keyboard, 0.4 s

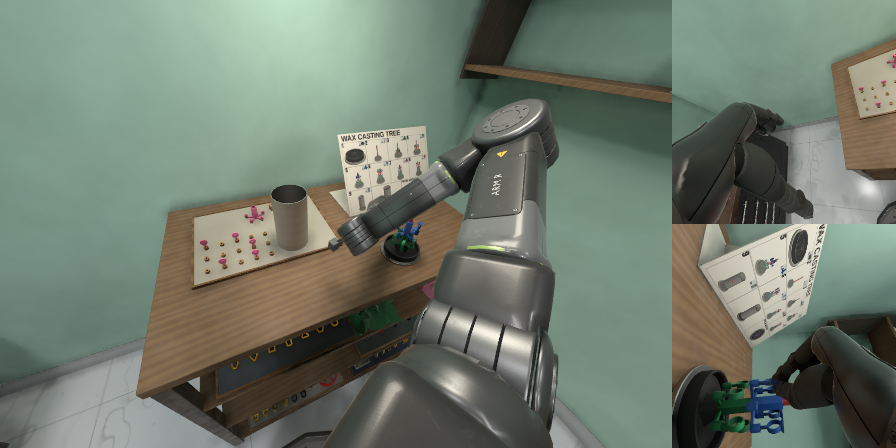R 192 401 513, 75 57 32, -12 -37 92, 0, tips 13 40 124, 20 47 124, 6 45 63, -10 43 56, -22 42 51. L -282 21 90, 0 100 -1, 75 0 -66, 96, tips 15 12 123, 21 -106 124, 4 -106 125, -13 -107 122, -28 -104 102. Head -49 37. Camera 531, 4 64 77, 100 -6 0

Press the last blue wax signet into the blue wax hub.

R> d10 r17 s6 q9 l1 L> w1
